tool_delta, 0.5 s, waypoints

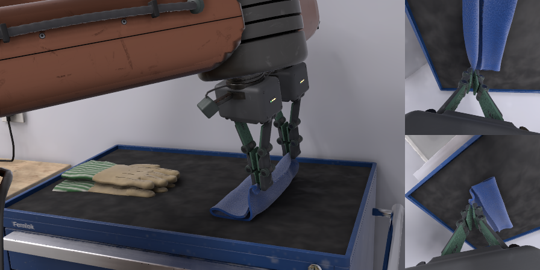R 88 310 859, 14 98 16, -76 0 65, 4. L 168 310 1031, 16 97 18, -76 0 65, 5. Camera 1345, -1 26 97, 100 5 0

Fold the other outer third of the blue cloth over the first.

R515543521500507500496 L516545520499507500502
